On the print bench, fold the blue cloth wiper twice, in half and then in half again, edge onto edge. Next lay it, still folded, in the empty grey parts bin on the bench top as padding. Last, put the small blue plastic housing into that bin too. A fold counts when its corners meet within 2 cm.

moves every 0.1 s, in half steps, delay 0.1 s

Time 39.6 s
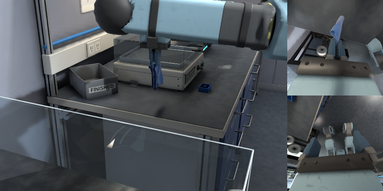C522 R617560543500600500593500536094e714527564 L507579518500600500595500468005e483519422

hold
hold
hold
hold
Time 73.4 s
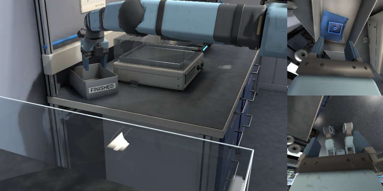C522 R617560543500600500593500536094e714528564 L449590551492599514588500548061e493528456

L507438485
L505460491
L501482496
hold
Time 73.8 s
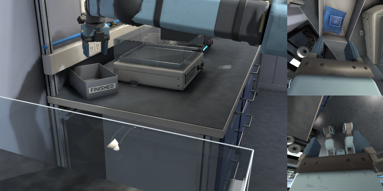C522 R617560543500600500593500536094e714527564 L450577548492599514588500548061e490520449

hold
hold
hold
hold
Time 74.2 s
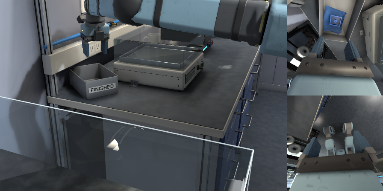C522 R617560543500600500593500536094e714527564 L450577548492599514588500548061e490520449

hold
hold
hold
hold
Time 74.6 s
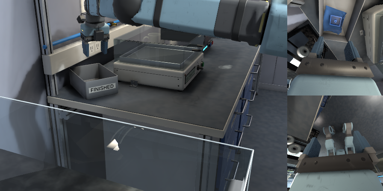C522 R617560543500600500593500536094e714527564 L450577548492599514588500548061e490520449

done
